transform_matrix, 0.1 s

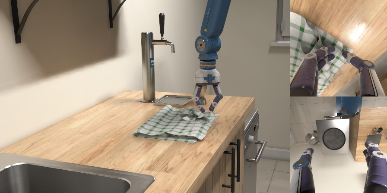R 532 -233 1334, 0 0 -100, 0 100 0, 126, tips 0 -75 146, 12 74 147, -12 74 147. L 471 299 942, 2 1 -100, -86 -51 -2, 18, tips 0 18 145, 12 -17 147, -12 -17 147. Camera 76 1709 1340, 40 -88 -23, -91 -41 -4
right matrix: -1.000 -0.003 -0.002 0.532 -0.003 1.000 0.000 -0.233 0.002 0.000 -1.000 1.334; gripper: 0.126; thumb: 0.000 -0.075 0.146; index: 0.012 0.074 0.147; middle: -0.012 0.074 0.147
left matrix: 0.511 -0.859 0.018 0.471 -0.860 -0.511 0.007 0.299 0.003 -0.020 -1.000 0.942; gripper: 0.018; thumb: 0.000 0.018 0.145; index: 0.012 -0.017 0.147; middle: -0.012 -0.017 0.147

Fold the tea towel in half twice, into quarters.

right matrix: -1.000 -0.003 -0.003 0.533 -0.003 1.000 0.000 -0.233 0.003 0.000 -1.000 1.334
left matrix: 0.510 -0.860 0.027 0.472 -0.860 -0.509 0.017 0.300 -0.001 -0.032 -0.999 0.935; thumb: 0.000 0.017 0.145; index: 0.012 -0.016 0.147
